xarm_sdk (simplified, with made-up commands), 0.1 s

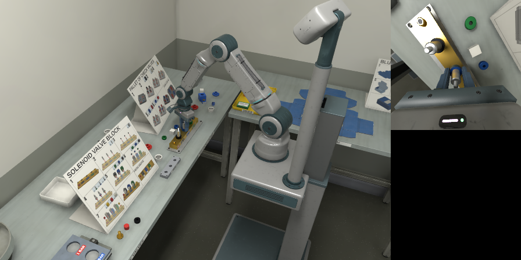R 542 -95 52, 0 1 -100, 90 -43 0, 29. Base. Camera -125 1231 1148, 33 -73 -60, -91 -42 1
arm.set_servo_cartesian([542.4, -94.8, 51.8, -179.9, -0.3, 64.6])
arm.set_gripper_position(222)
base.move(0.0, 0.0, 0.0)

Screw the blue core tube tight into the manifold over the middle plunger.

arm.set_servo_cartesian([541.6, -95.2, 51.9, -179.9, 0.2, 33.6])
arm.set_gripper_position(129)
